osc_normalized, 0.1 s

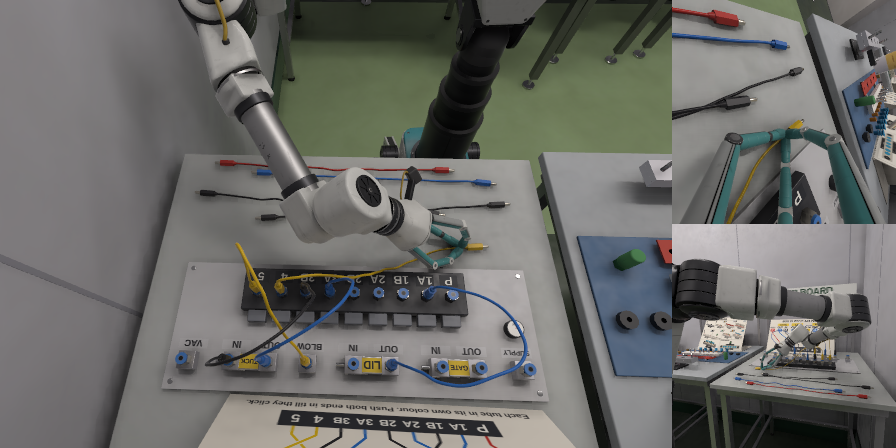R 508 -150 13, -3 72 -69, 81 43 40, 0, tips 0 -3 200, 3 5 200, -6 6 200. Base. Camera 762 -381 654, -43 0 -90, 3 100 -1

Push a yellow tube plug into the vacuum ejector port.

[0.000, -0.001, 0.027, 0.000, 0.000, 0.000, 0.70, 0.000, 0.000, -0.006, -0.008, 0.000, -0.007, 0.001, 0.000, -0.007, 0.000, 0.000, 0.000]
